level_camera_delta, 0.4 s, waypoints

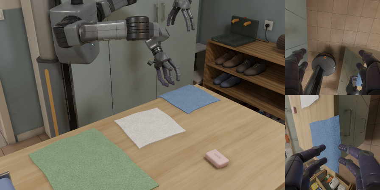R 160 709 1520, 41 71 -57, -42 70 58, 36, tips 22 -29 175, 22 26 174, -22 27 174, -22 -26 174. L 241 501 1927, 0 100 0, 66 0 -75, 151, tips 22 88 176, 22 -88 176, -22 -88 176, -22 88 176. Camera 759, 0 46 89, 100 1 0

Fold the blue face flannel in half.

R487516518483500488510t500496501i500506502m500506502r500493502 L500500500
